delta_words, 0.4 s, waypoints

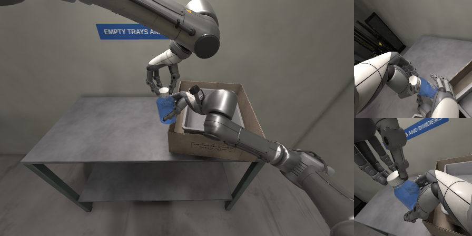R -44 347 451, -83 56 1, 2 0 100, 81, tips 11 3 134, 25 99 135, 6 99 135, -11 100 131. L -46 254 449, 0 100 0, 95 0 -32, 25, tips 15 -27 134, 27 -64 135, 7 -72 135, -11 -62 132. Camera 604, 0 66 75, 100 0 0

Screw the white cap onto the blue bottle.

R right 1 away 1 tipaway 0 close 14t501507500i500492500m500491500r500491500 L up 1 close 15t504464486i495519491m500517493r500500500
